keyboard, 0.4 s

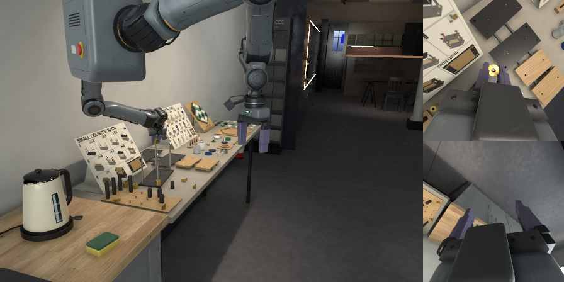R 135 295 1043, 0 100 0, 56 0 -83, 94. L -308 509 1859, -21 79 58, 94 -1 35, 22. Base. Camera 690, 0 26 96, 100 -2 0

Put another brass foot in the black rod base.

L> a1 f28 w3 k3 l1 x22
